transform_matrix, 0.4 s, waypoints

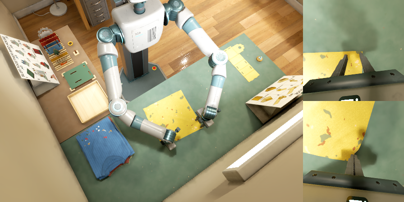R 751 -183 13, 0 0 -100, 100 7 0, 2. L 741 103 29, -2 0 -100, 100 7 -2, 48. Base. Camera 897 -388 1452, -31 18 -94, 48 88 1
right matrix: -0.074 0.997 0.000 0.751 0.997 0.074 -0.002 -0.183 -0.002 -0.001 -1.000 0.013; gripper: 0.002
left matrix: -0.074 0.997 -0.019 0.741 0.997 0.074 -0.001 0.103 0.000 -0.019 -1.000 0.029; gripper: 0.048
base: 0.000 0.000 0.000

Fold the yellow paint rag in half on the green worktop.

right matrix: -0.074 0.997 0.000 0.751 0.997 0.074 -0.001 -0.182 -0.001 0.000 -1.000 0.012; gripper: 0.000
left matrix: -0.074 0.997 -0.019 0.757 0.997 0.074 -0.002 0.100 0.000 -0.020 -1.000 0.026; gripper: 0.046
base: 0.000 0.000 -0.001
